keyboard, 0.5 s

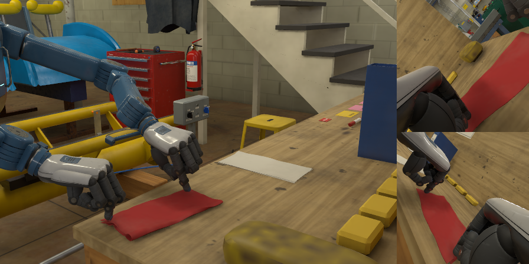R -208 459 886, 40 92 -1, 92 -40 -4, 0, tips 30 63 114, 27 55 171, 9 62 106, -14 57 94, -32 56 85. L -36 459 1056, 43 89 -15, -55 39 74, 0, tips 30 -63 114, 25 -67 176, 8 -61 106, -14 -57 94, -31 -55 85. Camera 1345, 0 28 96, 100 1 0

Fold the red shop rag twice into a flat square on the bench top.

R> d22 r45 s16 k1 q14 j6 index -3 14 6 L> a31 r45 w2 i5 e11 j3
